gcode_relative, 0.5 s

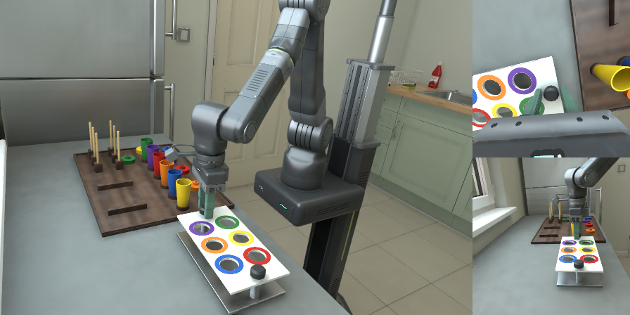R 497 147 74, 0 0 -100, -14 -99 0, 38. Base. Camera 836 800 523, -49 -78 -39, -86 50 9

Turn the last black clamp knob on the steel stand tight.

G91 G1 X0.0 Y0.0 Z-0.4 A0.1 B0.2 C59.2 S37.8
